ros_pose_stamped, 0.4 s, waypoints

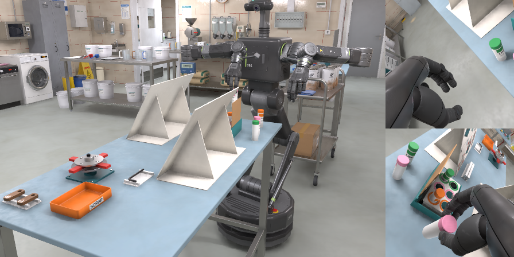R 368 60 1044, 0 -1 -100, 95 31 0, 23, tips 15 29 124, 24 66 125, 5 67 125, -10 42 56, -22 41 51. L 386 387 1052, 0 0 -100, -99 -16 0, 31, tips 15 -24 124, 24 -70 125, 6 -69 125, -10 -40 66, -21 -39 60. Base. Camera 1825 1023 1380, -72 -62 -30, -65 76 -1
right_pose: {position: {x: 0.3684, y: 0.0602, z: 1.0445}, orientation: {x: 0.586, y: 0.811, z: -0.003, w: 0.001}}
right_gripper: {position: 0.0228}
right_thumb: {thumb_x: 0.0147, thumb_y: 0.0289, thumb_z: 0.1236}
right_index: {index_x: 0.0242, index_y: 0.0664, index_z: 0.1249}
right_middle: {middle_x: 0.0053, middle_y: 0.0669, middle_z: 0.1250}
right_ring: {ring_x: -0.0103, ring_y: 0.0420, ring_z: 0.0560}
right_little: {little_x: -0.0218, little_y: 0.0415, little_z: 0.0509}
left_pose: {position: {x: 0.3865, y: 0.3872, z: 1.0518}, orientation: {x: -0.760, y: 0.649, z: -0.001, w: 0.001}}
left_gripper: {position: 0.0305}
left_thumb: {thumb_x: 0.0155, thumb_y: -0.0237, thumb_z: 0.1241}
left_index: {index_x: 0.0239, index_y: -0.0695, index_z: 0.1252}
left_middle: {middle_x: 0.0064, middle_y: -0.0689, middle_z: 0.1253}
left_ring: {ring_x: -0.0100, ring_y: -0.0399, ring_z: 0.0658}
left_little: {little_x: -0.0210, little_y: -0.0388, little_z: 0.0599}
base: {forward: 0.0000, left: 0.0000, turn_left: 0.000}

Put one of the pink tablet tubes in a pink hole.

right_pose: {position: {x: 0.4255, y: 0.0841, z: 1.0601}, orientation: {x: 0.586, y: 0.811, z: -0.001, w: 0.001}}
right_gripper: {position: 0.0078}
right_thumb: {thumb_x: 0.0167, thumb_y: 0.0538, thumb_z: 0.1146}
right_index: {index_x: 0.0218, index_y: 0.0534, index_z: 0.1208}
right_middle: {middle_x: 0.0053, middle_y: 0.0529, middle_z: 0.1200}
right_ring: {ring_x: -0.0106, ring_y: 0.0419, ring_z: 0.0559}
right_little: {little_x: -0.0214, little_y: 0.0415, little_z: 0.0509}
left_pose: {position: {x: 0.3867, y: 0.3872, z: 1.0515}, orientation: {x: -0.760, y: 0.649, z: -0.001, w: 0.000}}
left_gripper: {position: 0.0302}
left_thumb: {thumb_x: 0.0156, thumb_y: -0.0229, thumb_z: 0.1238}
left_index: {index_x: 0.0233, index_y: -0.0697, index_z: 0.1247}
left_middle: {middle_x: 0.0063, middle_y: -0.0690, middle_z: 0.1252}
left_ring: {ring_x: -0.0100, ring_y: -0.0407, ring_z: 0.0649}
left_little: {little_x: -0.0208, little_y: -0.0387, little_z: 0.0599}
base: {forward: 0.0000, left: -0.0002, turn_left: 0.000}
